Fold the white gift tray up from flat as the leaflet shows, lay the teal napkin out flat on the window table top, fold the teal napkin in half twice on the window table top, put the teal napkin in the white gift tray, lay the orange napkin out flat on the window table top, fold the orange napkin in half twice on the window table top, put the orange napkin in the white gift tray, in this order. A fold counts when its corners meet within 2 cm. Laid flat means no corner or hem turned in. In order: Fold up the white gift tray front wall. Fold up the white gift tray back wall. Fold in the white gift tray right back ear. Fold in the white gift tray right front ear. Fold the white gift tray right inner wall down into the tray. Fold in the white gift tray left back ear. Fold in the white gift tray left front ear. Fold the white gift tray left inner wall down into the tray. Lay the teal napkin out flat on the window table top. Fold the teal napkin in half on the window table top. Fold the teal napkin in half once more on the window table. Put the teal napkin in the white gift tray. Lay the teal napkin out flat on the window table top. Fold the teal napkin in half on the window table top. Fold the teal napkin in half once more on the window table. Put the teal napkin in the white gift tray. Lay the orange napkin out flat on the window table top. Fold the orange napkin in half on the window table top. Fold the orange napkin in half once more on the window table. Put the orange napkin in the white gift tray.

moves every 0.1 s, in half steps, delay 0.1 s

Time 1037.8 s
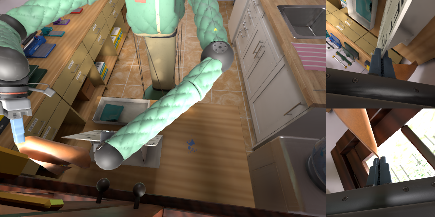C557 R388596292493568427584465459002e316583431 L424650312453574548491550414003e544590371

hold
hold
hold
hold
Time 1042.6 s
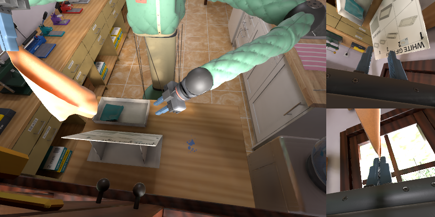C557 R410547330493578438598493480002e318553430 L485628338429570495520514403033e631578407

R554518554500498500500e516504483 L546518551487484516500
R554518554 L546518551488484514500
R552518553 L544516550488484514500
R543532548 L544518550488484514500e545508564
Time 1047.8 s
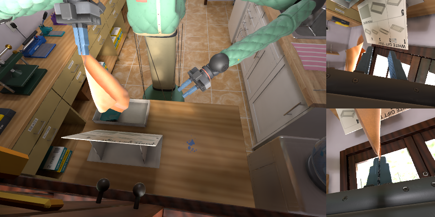C557 R434568351494578438598493481002e323560424 L511638364420542457548501412033e660584450

hold
hold
hold
hold
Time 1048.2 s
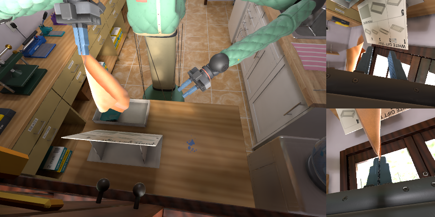C557 R434568351494578438598493481002e323560424 L511638364420542457548501412033e660584450

hold
hold
hold
hold
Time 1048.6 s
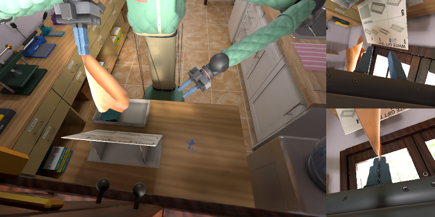C557 R434568351494578438598493481002e323560424 L511638364420542457548501412033e660584450

hold
hold
hold
hold
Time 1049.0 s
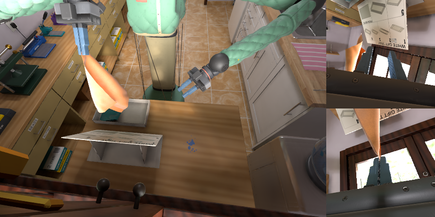C557 R434568351494578438598493481002e323560424 L511638364420542457548501412033e660584450

hold
B500502500
B498508500
B496516500
B495524499
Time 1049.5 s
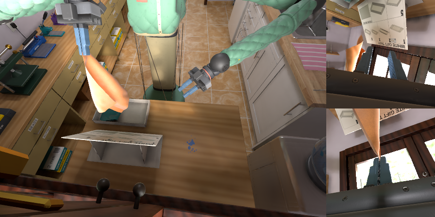C557 R435569351494578438598493481002e324560424 L513638364420542457548501412033e662584450

B493531499
B492537500
B491542500
B490546500
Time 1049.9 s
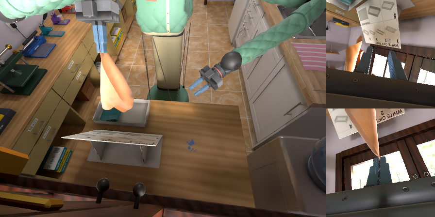C557 R450568353494578438598493481002e337560425 L527638365420542457547501412033e675584451

B489550500
B488553500
B488553500
B488555500
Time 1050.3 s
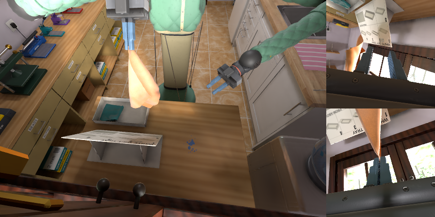C557 R472568354493578438598493481002e358560427 L549638367420542457547501412033e696584453

B488553500
B488551500
B489549500
B490544500
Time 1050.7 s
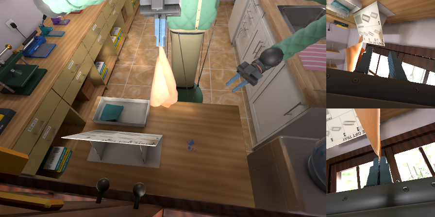C557 R495568357493578438598493481002e381560430 L572638369420542457547501412033e719584455

B491539500
B493533500
B494527500
B496519500
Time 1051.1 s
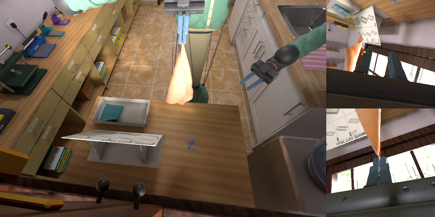C557 R511568358493578438598493481002e398560432 L589638371420542457547501412033e736585456

B498512500
hold
hold
hold
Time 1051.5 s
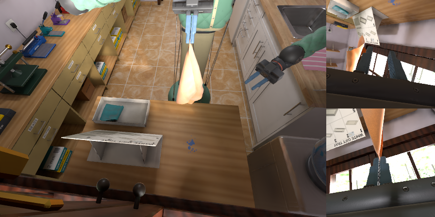C557 R515568358493578438598493481002e403560433 L593638371420542457547501412033e742585456

hold
hold
hold
hold
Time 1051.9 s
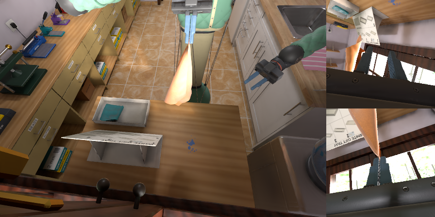C557 R515568358493578438598493481002e404560432 L592638371420542457547501412033e742584457

hold
hold
hold
hold
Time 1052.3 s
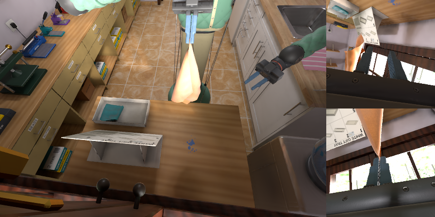C557 R515568358493578438598493481002e404560432 L593638371420542457547501412033e742584457

hold
hold
hold
hold
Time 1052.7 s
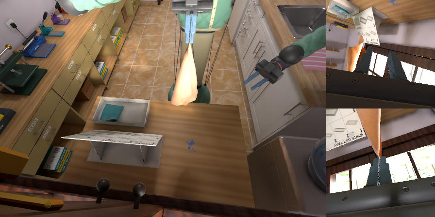C557 R515568358493578438598493481002e404560432 L592638371420542457547501412033e742584457

hold
hold
hold
hold
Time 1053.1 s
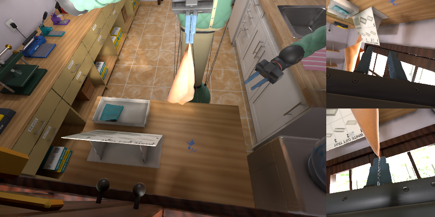C557 R515568358493578438598493481002e404560432 L592638371420542457547501412033e742584457

hold
hold
hold
hold
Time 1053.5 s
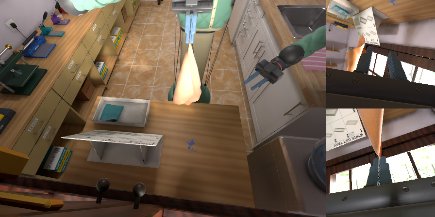C557 R515568358493578438598493481002e404560432 L592638371420542457547501412033e742584457

hold
hold
hold
hold
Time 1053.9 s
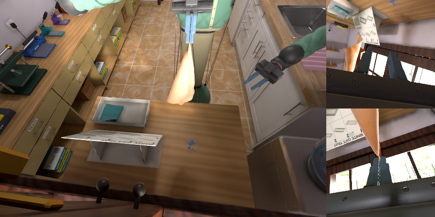C557 R515568358493578438598493481002e404560432 L592638371420542457547501412033e742584457

hold
hold
hold
hold
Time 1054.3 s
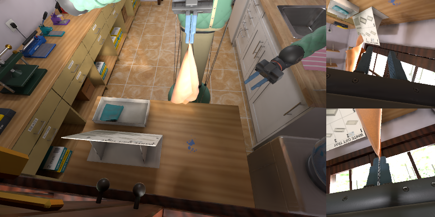C557 R515568358493578438598493481002e404560432 L592638371420542457547501412033e742584457

hold
hold
hold
hold
